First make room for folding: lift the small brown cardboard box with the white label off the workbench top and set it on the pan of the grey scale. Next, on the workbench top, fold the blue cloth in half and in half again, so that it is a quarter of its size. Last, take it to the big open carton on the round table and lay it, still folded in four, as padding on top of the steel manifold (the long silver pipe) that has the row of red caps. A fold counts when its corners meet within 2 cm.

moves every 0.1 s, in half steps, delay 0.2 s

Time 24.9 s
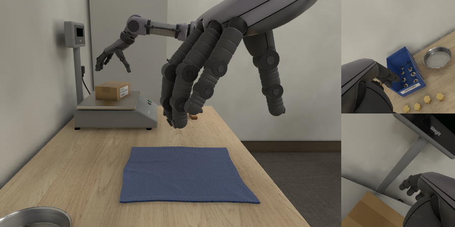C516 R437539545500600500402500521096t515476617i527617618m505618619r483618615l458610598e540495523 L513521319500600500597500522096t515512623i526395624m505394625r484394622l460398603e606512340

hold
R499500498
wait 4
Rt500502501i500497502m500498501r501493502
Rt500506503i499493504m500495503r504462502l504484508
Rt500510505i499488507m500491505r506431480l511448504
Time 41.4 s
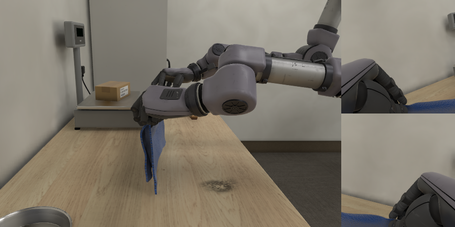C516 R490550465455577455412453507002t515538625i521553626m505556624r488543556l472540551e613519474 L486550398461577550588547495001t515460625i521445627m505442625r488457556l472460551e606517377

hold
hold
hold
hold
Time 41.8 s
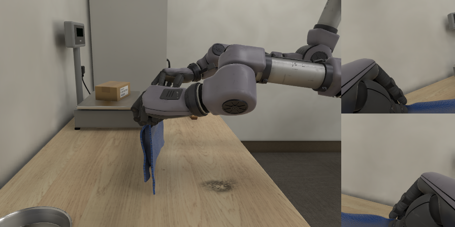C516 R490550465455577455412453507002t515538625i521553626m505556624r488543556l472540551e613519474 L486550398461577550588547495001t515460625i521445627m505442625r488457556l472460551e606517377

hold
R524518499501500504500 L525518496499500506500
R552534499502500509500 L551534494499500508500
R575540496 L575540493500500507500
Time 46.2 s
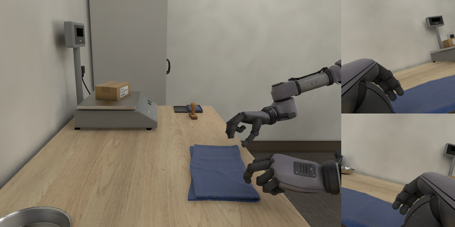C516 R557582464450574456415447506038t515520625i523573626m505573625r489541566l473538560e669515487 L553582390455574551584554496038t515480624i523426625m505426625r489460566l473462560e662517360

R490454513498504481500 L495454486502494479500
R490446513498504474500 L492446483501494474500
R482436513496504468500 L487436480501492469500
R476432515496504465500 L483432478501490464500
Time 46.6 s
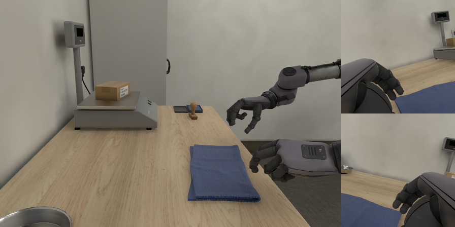C516 R558572467458579455410458509040t515519625i523575626m505575625r489541566l473538560e673514480 L553572386464578551590543499040t515481624i523425625m505425625r489460566l473462560e667515364

R479432516496506465500 L484432479501490464500
R479434516495506466500 L484432479501490464500
R479434516495504466500 L484432479501492464500
R478434514495502466500 L484434479501492464500
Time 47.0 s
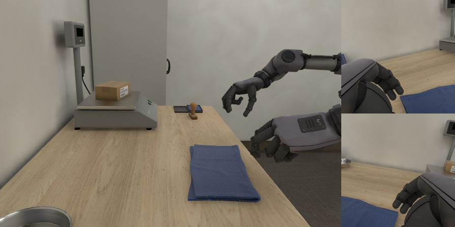C516 R555559470477585453403480512040t515519625i523575626m505575625r489541566l473538560e669515477 L551559382480584550598521505040t515481624i523425625m505425625r489460566l473462560e665516368

R482440513497502470500 L487442482501494469500
R490464507498502481500 L493464488501496482500
hold
hold
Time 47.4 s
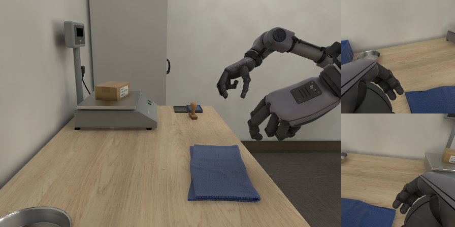C516 R552546473495587450401503515040t515519625i523575626m505575625r489541566l473538560e658519481 L549546378497587550599497511040t515481624i523425625m505425625r489460566l473462560e654519366

hold
hold
R483530488501496504500 L480528517498506504500
R466558475502494509500 L464558535499510508500
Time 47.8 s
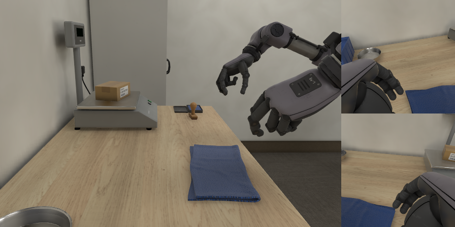C516 R551545473497587450401506516040t515519625i523575626m505575625r489541566l473538560e656520482 L549545377499587550599494512040t515481624i523425625m505425625r489460566l473462560e652520365

R456574465504494512500 L451572547498510511500
R457572467502496513500 L453570543497510512500
R460574467502494513500 L453570543497510512500
R459572469504494512500 L454572545498510511500
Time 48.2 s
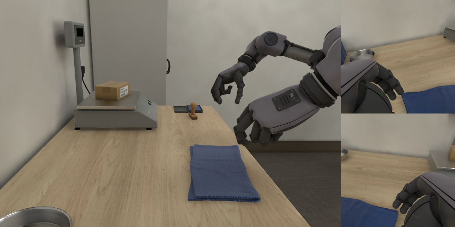C516 R546554469495587451401501513040t515519625i523575626m505575625r489541566l473538560e652520476 L543554383498587549600499506040t515481624i523425625m505425625r489460566l473462560e648521372

R461574469504496512500 L455574544498510511500
R465574471503496510500 L461576537498510511500
R477582480 L469584529499508508500
R484580489501498504500 L482584516499504506500
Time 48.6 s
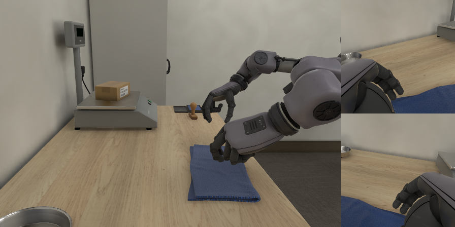C516 R537569463490587453401493509040t515519625i523575626m505575625r489541566l473538560e646521470 L533568392495587548600506499040t515481624i523425625m505425625r489460566l473462560e640521378

R495570496 L492572506
R500550500 L498550501
R500524500 L499522498498498501500
L502508499
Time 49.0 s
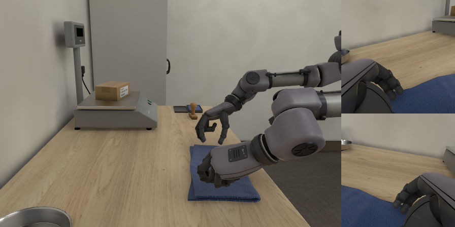C516 R534585460488587453401489507040t515519625i523575626m505575625r489541566l473538560e640521470 L529585396494587548599510495040t515481624i523425625m505425625r489460566l473462560e633521378

hold
hold
R502500499 L500500500
R503502500 L500504500
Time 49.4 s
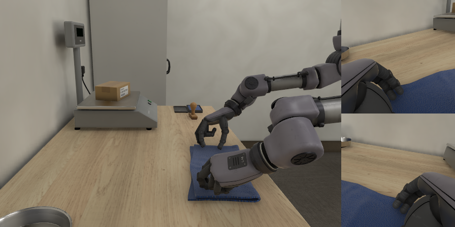C516 R534588460487587453401489507040t515519625i523575626m505575625r489541566l473538560e639521471 L529588396493588548599511495040t515481624i523425625m505425625r489460566l473462560e632521377

R504506499500502500500 L500508500
R503508500 L500508500
R502508499 L500508500
R500506500 L500508500
R500508500 L500508500
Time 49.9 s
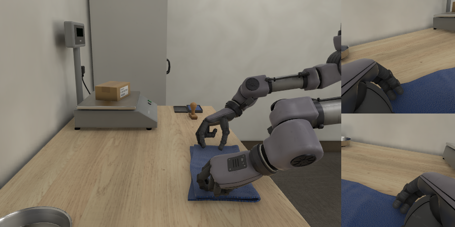C516 R534589460487587453401489508040t515519625i523575626m505575625r489541566l473538560e639521470 L529589396493588548599511495040t515481624i523425625m505425625r489460566l473462560e632521377

R500508500 L502508499
R500498500 L500500500
Rt500499500
Lt499500500
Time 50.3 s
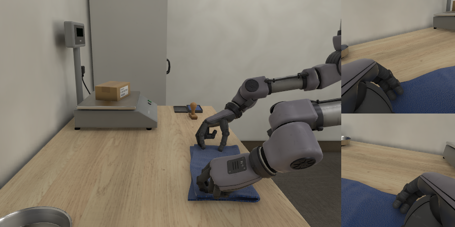C516 R534590460487587453401489508040t515519625i523575626m505574625r489541566l473538560e639521471 L529590396493588548599511495040t516481624i523425625m505425625r489460566l473462560e631521377

hold
Lt499501500
hold
Lt499501500
hold
R500502500 Lt498500500m500500501
R497504500t500499499 L497502500
R494502499 L493502500
R492502499 L490500500
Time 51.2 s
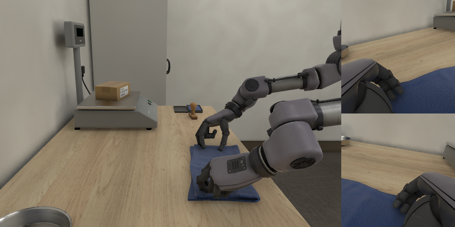C516 R534590460487587453401489508040t515519624i523575626m505575625r489541566l473538560e639521471 L529590396493588548599511495040t515481624i523425625m505426626r489460566l473462560e631521377

R490500500 L490500500t499500500m500499500
R490500500t499500501 L488500501
R493500500 L488500501
R494500499 Lm500498500
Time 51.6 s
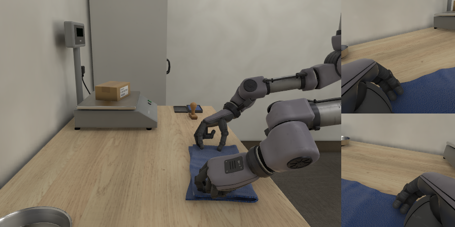C516 R532590460487587453401489508041t515518624i523575626m505574625r489541566l473538560e637521471 L527590396493588548599510495041t514481624i523425625m505426626r489460566l473462560e630521377

hold
Rt500501500m500501501
R500502500m500502501 Lt500499500
R500496500 L502494499
R504462502 L506460495502498499500
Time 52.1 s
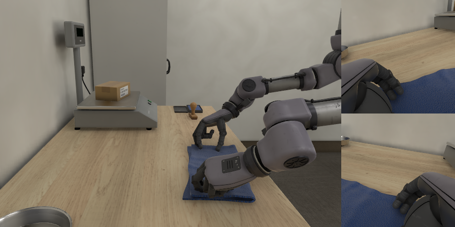C516 R531590460487587453401489508041t515518625i523575626m505574625r489541566l473538560e636522471 L526590396493588548599511495041t514481624i523425625m505425625r489460566l473462560e628521377

R510426507499500498500t499501500 L512422489
R522408516499502496500t500501500m500500499 L526406478501496494500t501500500m500501500
R532408523498504491500 L539406468501492492500
R542412529497506490500m500499500 L550412460502490489500
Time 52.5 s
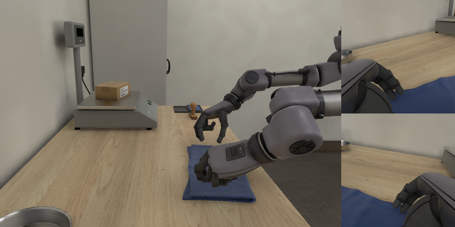C516 R533580461488587453401490508041t515519625i523575626m505576626r489541566l473538560e640521470 L528580395493587548599510497041t514481624i523425625m505424625r489460566l473462560e632521378

R544416532496506488500 L553418457503490488500
R545414533498504487500t500499500 L553416455503490488500
R544418532499504488500 L552418456503490488500
R544418532497504490500 L552418456503490488500
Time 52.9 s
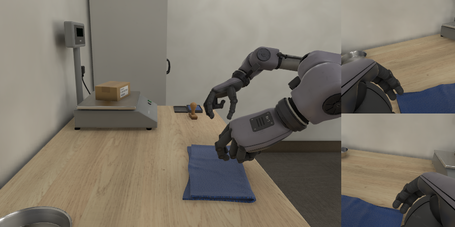C516 R542562467492587452401498512040t515520625i523575626m505575626r489541566l473538560e649521472 L538562387496587549600502504040t515481624i523425625m505425625r489460566l473462560e643521376

R543422530496504488500 L551422459502492489500
R527452519 L533452475502496493500
R509480508
hold
